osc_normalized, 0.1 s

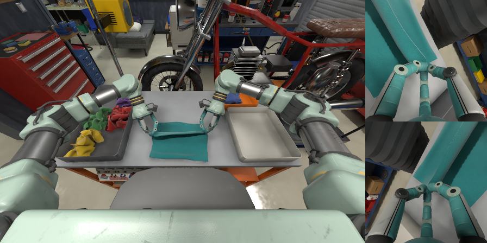R 433 -118 994, -56 30 -78, 81 1 -58, 4, tips 0 -6 146, 11 6 145, -8 8 146. L 422 156 981, -55 -30 -77, -81 0 58, 0, tips 0 4 146, 7 1 141, -6 -9 144. Base. Head 0 52. Camera 102 0 1488, 61 0 -79, 0 -100 0

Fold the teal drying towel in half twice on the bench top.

[0.048, -0.003, -0.037, -0.005, -0.006, 0.005, 0.77, 0.000, 0.000, 0.000, 0.000, 0.000, 0.000, 0.000, 0.000, 0.000, 0.046, 0.003, -0.033, 0.003, 0.000, -0.008, 0.81, 0.000, 0.000, 0.000, 0.000, 0.000, 0.000, 0.000, 0.000, 0.000, 0.000, 0.000, 0.000, 0.000, 0.000]
